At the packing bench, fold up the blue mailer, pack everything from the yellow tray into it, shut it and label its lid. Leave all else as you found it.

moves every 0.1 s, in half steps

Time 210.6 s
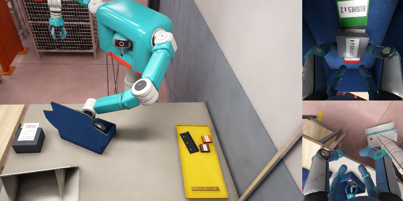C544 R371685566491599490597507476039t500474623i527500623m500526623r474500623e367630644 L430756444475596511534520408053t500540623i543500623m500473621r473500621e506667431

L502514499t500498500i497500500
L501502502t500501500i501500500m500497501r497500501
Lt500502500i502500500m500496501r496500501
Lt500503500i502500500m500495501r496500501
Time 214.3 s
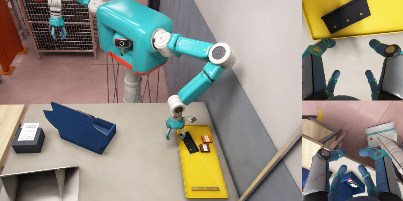C544 R371685566491599490597507476039t500474623i527500623m500526623r474500623e367630644 L552740434512599502565493424087t500551623i551500623m500450623r450500623e585630452

L606502491498492489500
L606502491498492489500e522486533
L606502491497492490500
L606502491497492490500
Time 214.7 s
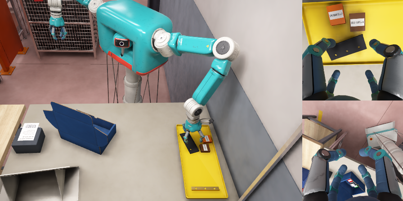C544 R371685566491599490597507476039t500474623i527500623m500526623r474500623e367630644 L575740432520598501568487428087t500551623i551500623m500450623r450500623e590626459

L605504493498492489500
L602508491498492489500
L592516490499492491500
L565532492499494494500
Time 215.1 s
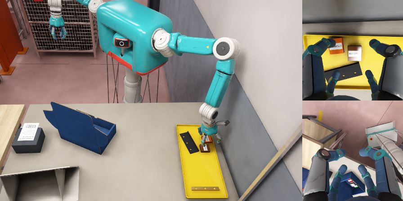C544 R371685566490599490597507476039t500474623i527500623m500526623r474500623e367630644 L597744430526596502572482433087t500551623i551500623m500450623r450500623e590626460

L535542496
L513528499499500498500
hold
hold
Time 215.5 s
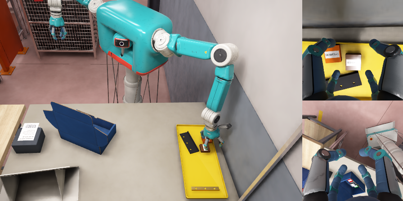C544 R371685566490599490597507476039t500474623i527500623m500526623r474500623e367630644 L599749430527596501572481433087t500551623i551500623m500450623r450500623e588630456

hold
L494516497
L490534494500502500500
L492536495
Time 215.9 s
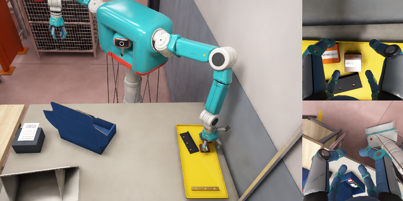C544 R371685566490599490597507476039t500474623i527500623m500526623r474500623e367630644 L598754429527596501571481432087t500551623i551500623m500450623r450500623e587633453

L496534498
L500532500499500498500
L501528502
L500516500
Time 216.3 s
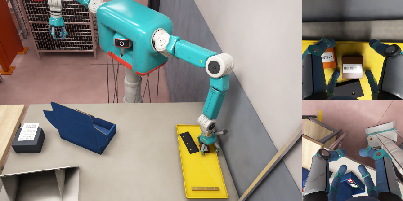C544 R371685566490599490597507476039t500474623i527500623m500526623r474500623e367630644 L598761429528596501571481432087t500551623i551500623m500450623r450500623e584639448

L500504500
hold
Lt500496500i497500500m500505500r504500500
Lt500488500i489500500m500513500r512500500
Li489500500r512500500
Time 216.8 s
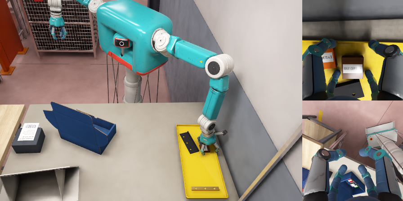C544 R371685566490599490597507476039t500474623i527500623m500526623r474500623e367630644 L598761429527596501571481432078t500546624i548500623m500454623r453500623e583639448

Lt500490500i488500500m500507500r511500500
Li495500500m500505500r505500500
Li495500500m500499500r499500500
Lt500497499i496500499m500506499r505500499
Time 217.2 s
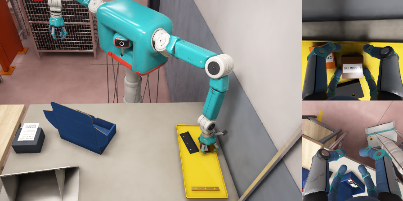C544 R371685566490599490597507476039t500474623i527500623m500526623r474500623e367630644 L598761429528596501571480432063t500537624i538500624m500460623r460500623e583639448

Lt500494498i491500498m500511498r511500498
Lt500492498i488500497m500515497r516500497
Lm500514497
Lt500504501i505500501m500503500r503500500
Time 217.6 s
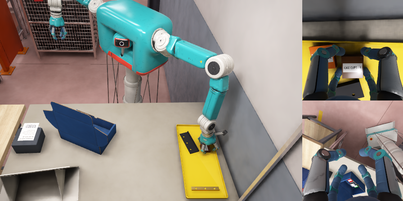C544 R371685566490599490597507476039t500474623i527500623m500526623r474500623e367630644 L598761429528596501571480432054t500529622i527500621m500462623r462500623e583639448

Lr503500500
Li508500502m500504500r504500500
Lm500506500r505500500
L501488502r506500499
